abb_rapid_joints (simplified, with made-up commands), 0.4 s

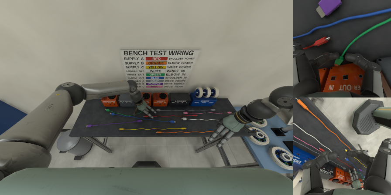R joints 85 94 -93 128 -76 1 -20, 343 -404 155, 5 17 -98, -81 58 6, 19, tips 0 -19 129, 23 100 131, 0 17 131, -23 100 131. L joints 73 19 -100 80 -60 -13 28, 555 27 2, 11 -17 -98, 50 86 -10, 13, tips 0 17 128, 23 -102 130, 0 -15 131, -23 -103 129. Torso joints 846. Base. Head 0 51. Camera 130 -2 706, 63 0 -78, 0 -100 0
T_ROB_R: MoveAbsJ [85.2,93.9,-93.5,128.2,-75.5,1.5,-20.2], v10, fine, tool0;
T_ROB_R: g_MoveTo 18.7;
T_ROB_R: Set_thumb [0.0,-19.0,128.6];
T_ROB_R: Set_index [23.0,100.3,131.3];
T_ROB_R: Set_middle [0.0,17.4,130.7];
T_ROB_R: Set_ring [-23.0,100.3,131.3];
T_ROB_L: MoveAbsJ [73.1,18.7,-99.9,79.7,-59.8,-13.1,28.2], v10, fine, tool0;
T_ROB_L: g_MoveTo 13.5;
T_ROB_L: Set_thumb [0.0,16.5,128.5];
T_ROB_L: Set_index [23.0,-101.9,129.9];
T_ROB_L: Set_middle [0.0,-14.6,130.8];
T_ROB_L: Set_ring [-23.0,-102.9,128.7];
Set_torso [845.5];
Set_base [0.0,0.0,0.0];
Set_head [0.1,51.0];

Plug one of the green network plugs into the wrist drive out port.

T_ROB_R: MoveAbsJ [85.2,93.9,-93.5,128.1,-75.6,1.5,-20.2], v10, fine, tool0;
T_ROB_R: g_MoveTo 19.0;
T_ROB_R: Set_thumb [0.0,-18.6,128.0];
T_ROB_R: Set_index [23.0,103.9,128.1];
T_ROB_R: Set_middle [0.0,17.7,130.9];
T_ROB_R: Set_ring [-23.0,103.9,128.1];
T_ROB_L: MoveAbsJ [72.9,18.5,-99.9,79.3,-59.5,-13.0,28.0], v10, fine, tool0;
T_ROB_L: g_MoveTo 6.3;
T_ROB_L: Set_thumb [0.0,12.3,129.5];
T_ROB_L: Set_index [23.0,-102.9,128.9];
T_ROB_L: Set_middle [0.0,-9.6,130.8];
T_ROB_L: Set_ring [-23.0,-103.0,128.6];
Set_base [-0.1,-0.3,0.0];
Set_head [0.2,50.9];
